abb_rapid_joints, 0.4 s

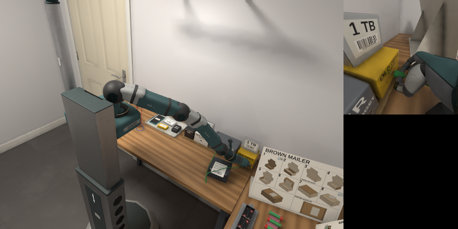R joints 53 101 38 -11 51, 551 -587 35, 61 -3 -79, -2 -100 2, 5, tips 17 33 106, 18 60 108, 7 45 63. Torso joints 868. Base. Camera -537 -735 1005, 70 47 -54, 59 -81 6
MoveAbsJ [52.8,100.8,38.2,-10.8,51.0], vmax, fine, tool0;
g_MoveTo 4.8;
Set_thumb [17.0,32.7,106.0];
Set_index [18.0,60.3,108.0];
Set_middle [6.6,44.8,62.9];
Set_torso [867.8];
Set_base [0.0,0.0,0.0];

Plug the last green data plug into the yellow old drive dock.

MoveAbsJ [52.7,101.0,37.8,-10.6,50.9], vmax, fine, tool0;
g_MoveTo 0.0;
Set_thumb [17.8,39.5,102.4];
Set_index [20.1,52.2,104.0];
Set_middle [6.6,44.6,63.5];
Set_base [0.1,0.0,0.0];
